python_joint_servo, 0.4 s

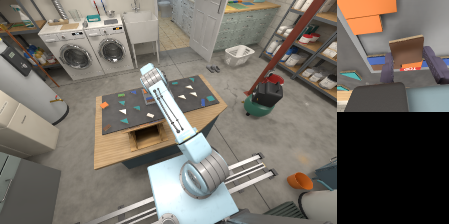R joints -14 69 -24 57 7 69 -34, 737 49 59, 0 0 -100, 10 -100 0, 50. Torso joints 595. Base. Camera 10 161 745, 57 -19 -80, -32 -95 0
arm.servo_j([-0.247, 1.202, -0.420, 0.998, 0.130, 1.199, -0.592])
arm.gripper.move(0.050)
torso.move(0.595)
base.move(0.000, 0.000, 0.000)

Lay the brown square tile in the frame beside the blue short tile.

arm.servo_j([-0.328, 1.254, -0.449, 0.890, 0.127, 1.272, -0.414])
arm.gripper.move(0.044)
